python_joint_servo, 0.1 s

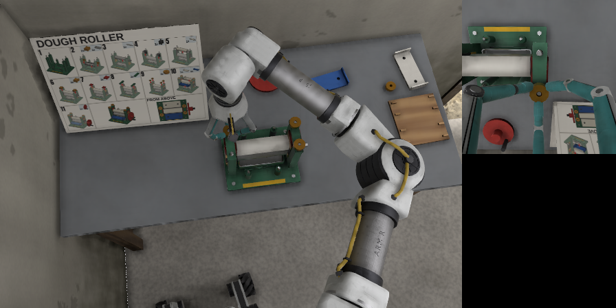R joints 75 46 -65 89 -102 103 169, 560 -222 176, 0 0 -100, 64 77 0, 22, tips 0 -16 198, 15 9 198, -17 9 199. Torso joints 377. Base. Camera 182 -110 1179, 30 -9 -95, -30 -95 0
arm.servo_j([1.313, 0.811, -1.134, 1.552, -1.784, 1.794, 2.942])
arm.gripper.move(0.022)
arm.move_thumb(0.000, -0.016, 0.198)
arm.move_index(0.015, 0.009, 0.198)
arm.move_middle(-0.017, 0.009, 0.199)
torso.move(0.377)
base.move(0.000, 0.000, 0.000)

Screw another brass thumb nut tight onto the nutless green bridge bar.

arm.servo_j([1.315, 0.810, -1.136, 1.549, -1.781, 1.794, 2.898])
arm.gripper.move(0.009)
arm.move_thumb(0.000, -0.017, 0.198)
arm.move_index(0.015, 0.009, 0.199)
arm.move_middle(-0.017, 0.009, 0.200)
